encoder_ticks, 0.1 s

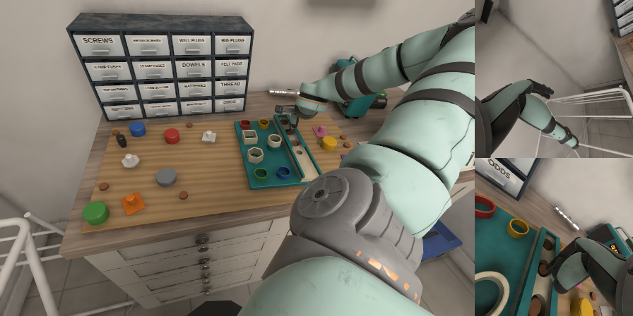R joints 44 126 -83 112 -134 41 -94, 284 -651 55, 0 0 -100, 45 -89 0, 0, tips 18 38 68, 14 40 105, 5 36 62. L joints 115 75 -69 105 125 -108 91, 481 201 369, 0 0 -100, -100 0 0, 81, tips 13 10 103, 18 -89 104, 3 -90 105. Torso joints 272. Base. Head -52 42. Camera 94 -67 491, 39 -58 -71, -78 -62 7
2546,3479,1109,3322,529,2516,983,0,18,38,68,14,40,105,5,36,62,3356,2907,1268,3242,3472,823,3083,81,13,10,103,18,-89,104,3,-90,105,272,0,0,2048,1462,2529

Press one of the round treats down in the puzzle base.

2543,3467,1100,3320,501,2514,1011,0,19,38,68,14,40,105,5,36,62,3356,2907,1268,3242,3472,823,3083,81,13,10,103,18,-89,104,3,-90,105,272,0,0,2048,1463,2528
